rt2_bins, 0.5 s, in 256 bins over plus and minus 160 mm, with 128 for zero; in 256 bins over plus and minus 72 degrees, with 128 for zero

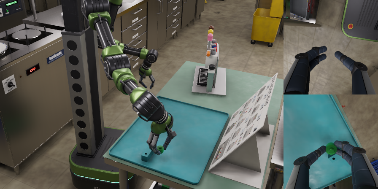R 517 -725 958, -2 -2 -100, -67 -74 3, 19, tips 0 -19 145, 12 17 147, -12 17 146. L 249 226 677, 19 1 -98, -98 -4 -19, 20, tips 0 19 145, 12 -18 147, -12 -18 147. Base. Camera 679 -1668 1772, -21 83 -51, 97 24 0

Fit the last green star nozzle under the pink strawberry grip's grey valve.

0 147 197 148 128 128 123 245 128 128 128 128 127 128 128 127 128 128 128 128 128 128 128 213 128 128 128 128 128 128 128 128 128 128 128 128
